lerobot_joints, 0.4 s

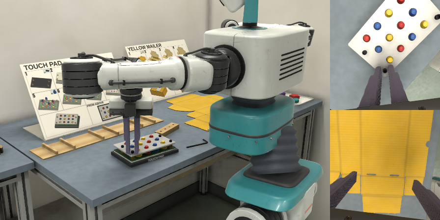R joints 104 82 -94 128 -83 96 -31, 332 -347 949, 0 0 -100, -97 23 0, 126. L joints 95 64 -102 134 87 -83 -162, 326 237 875, 0 0 -100, -79 -62 0, 15. Torso joints 335. Base. Camera -446 1027 1354, 60 -74 -30, -78 -63 0
{"right_j1.pos": 103.6, "right_j2.pos": 82.5, "right_j3.pos": -94.1, "right_j4.pos": 127.6, "right_j5.pos": -82.7, "right_j6.pos": 96.4, "right_j7.pos": -31.1, "right_grip.pos": 98, "left_j1.pos": 95.3, "left_j2.pos": 63.5, "left_j3.pos": -101.9, "left_j4.pos": 133.7, "left_j5.pos": 86.5, "left_j6.pos": -83.2, "left_j7.pos": -161.7, "left_grip.pos": 12, "t1.pos": 335.3, "forward.pos": 0.0, "left.pos": 0.0, "turn_left.pos": 0.0}

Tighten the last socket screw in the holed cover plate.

{"right_j1.pos": 103.6, "right_j2.pos": 82.5, "right_j3.pos": -94.1, "right_j4.pos": 127.6, "right_j5.pos": -82.7, "right_j6.pos": 96.4, "right_j7.pos": -31.1, "right_grip.pos": 98, "left_j1.pos": 95.7, "left_j2.pos": 63.6, "left_j3.pos": -101.3, "left_j4.pos": 133.8, "left_j5.pos": 87.3, "left_j6.pos": -83.8, "left_j7.pos": -157.6, "left_grip.pos": 12, "t1.pos": 335.3, "forward.pos": -0.1, "left.pos": 0.0, "turn_left.pos": 0.0}
